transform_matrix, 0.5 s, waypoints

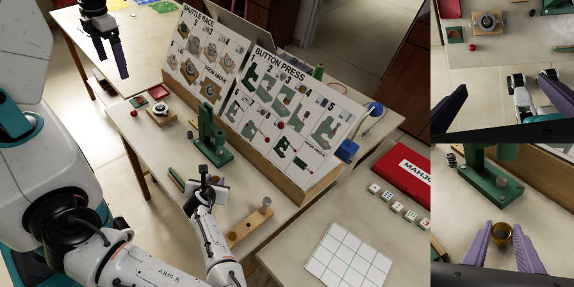R 471 -158 24, 63 43 -64, 56 -83 0, 37. L 379 225 343, 0 0 -100, 0 -100 0, 128. Base. Camera 107 -556 833, 44 49 -75, 74 -67 0
right matrix: 0.534 0.561 0.632 0.471 0.358 -0.828 0.431 -0.158 0.766 -0.004 -0.643 0.024; gripper: 0.037
left matrix: 1.000 0.001 0.001 0.379 0.001 -1.000 0.000 0.225 0.001 0.000 -1.000 0.343; gripper: 0.128
base: 0.000 0.000 0.000

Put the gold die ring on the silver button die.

right matrix: 0.532 0.558 0.636 0.473 0.359 -0.830 0.427 -0.156 0.766 0.001 -0.642 0.044; gripper: 0.029
base: -0.001 0.000 0.000
